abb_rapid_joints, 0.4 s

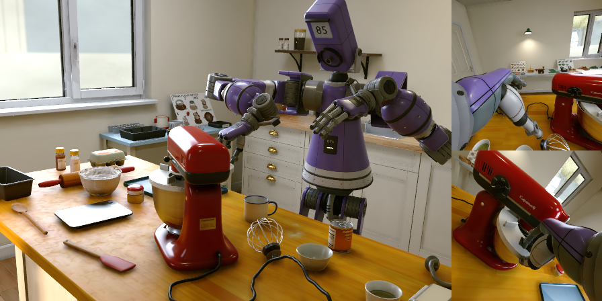R joints 106 42 -102 112 45 -94 104, 511 -187 221, 17 -12 -98, 83 -52 21, 16, tips 16 31 124, 24 62 125, 6 62 126, -10 43 56. L joints 69 44 -36 107 54 -65 56, 559 127 367, 32 -54 -78, -94 -6 -34, 96, tips 15 12 123, 21 -105 125, 4 -106 126, -12 -107 122. Torso joints 537. Base. Camera 1708 510 587, -84 -49 -23, -51 86 3
T_ROB_R: MoveAbsJ [105.9,41.8,-101.7,112.3,45.4,-94.0,103.8], vmax, fine, tool0;
T_ROB_R: g_MoveTo 16.3;
T_ROB_R: Set_thumb [15.8,30.7,124.3];
T_ROB_R: Set_index [23.8,61.8,125.1];
T_ROB_R: Set_middle [5.8,62.1,125.8];
T_ROB_R: Set_ring [-10.0,43.1,55.8];
T_ROB_L: MoveAbsJ [69.3,44.0,-35.7,107.3,53.6,-65.1,56.1], vmax, fine, tool0;
T_ROB_L: g_MoveTo 96.0;
T_ROB_L: Set_thumb [15.3,12.3,122.6];
T_ROB_L: Set_index [20.6,-104.5,124.6];
T_ROB_L: Set_middle [3.9,-106.1,125.5];
T_ROB_L: Set_ring [-12.4,-106.8,121.6];
Set_torso [537.2];
Set_base [0.0,0.0,0.0];

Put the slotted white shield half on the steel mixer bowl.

T_ROB_R: MoveAbsJ [103.8,33.1,-100.6,101.4,46.5,-99.7,108.9], vmax, fine, tool0;
T_ROB_R: g_MoveTo 1.8;
T_ROB_R: Set_thumb [16.8,49.7,118.3];
T_ROB_R: Set_index [22.1,51.5,121.4];
T_ROB_R: Set_middle [5.5,53.0,122.2];
T_ROB_R: Set_ring [-9.9,43.2,55.8];
T_ROB_L: MoveAbsJ [69.2,44.0,-35.7,107.2,53.7,-65.0,56.1], vmax, fine, tool0;
T_ROB_L: Set_thumb [15.2,13.1,122.4];
T_ROB_L: Set_index [20.6,-105.1,124.0];
T_ROB_L: Set_middle [4.0,-106.3,125.5];
T_ROB_L: Set_ring [-13.0,-107.2,121.6];
Set_base [-0.1,0.1,0.0];
